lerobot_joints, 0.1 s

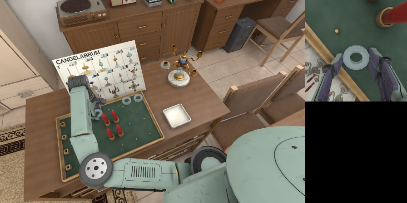R joints -78 102 90 80 78 92 115, 697 356 26, 0 0 -100, -89 46 0, 54. Torso joints 615. Base. Camera 211 206 763, 52 -19 -83, -32 -95 2
{"j1.pos": -77.6, "j2.pos": 102.4, "j3.pos": 90.0, "j4.pos": 79.7, "j5.pos": 77.7, "j6.pos": 92.1, "j7.pos": 115.1, "grip.pos": 45, "t1.pos": 615.2, "forward.pos": 0.0, "left.pos": 0.0, "turn_left.pos": 0.0}

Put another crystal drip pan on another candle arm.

{"j1.pos": -77.3, "j2.pos": 104.1, "j3.pos": 88.6, "j4.pos": 78.4, "j5.pos": 76.4, "j6.pos": 94.0, "j7.pos": 115.6, "grip.pos": 41, "t1.pos": 615.3, "forward.pos": 0.0, "left.pos": 0.0, "turn_left.pos": 0.0}
